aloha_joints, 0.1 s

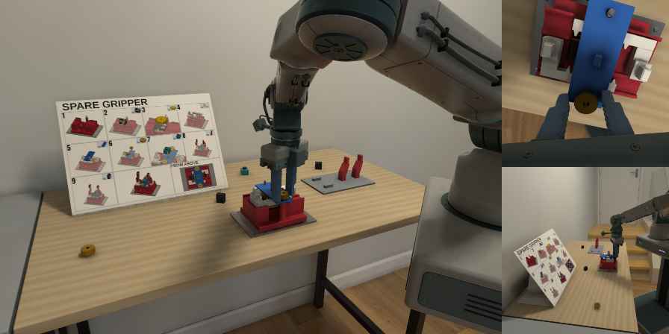R joints -59 66 -76 127 -103 -65 133, 454 10 90, 0 -1 -100, -28 -96 0, 37. Torso joints 553. Base. Camera 172 670 415, 46 -82 -34, -87 -49 1
[-1.025, 1.145, -1.334, 2.220, -1.791, -1.131, 2.329, 0.33, 0.553, 0.000, 0.000, 0.000]

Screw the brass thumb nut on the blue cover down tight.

[-1.011, 1.099, -1.302, 2.221, -1.815, -1.083, 1.927, 0.33, 0.553, 0.000, 0.000, 0.000]
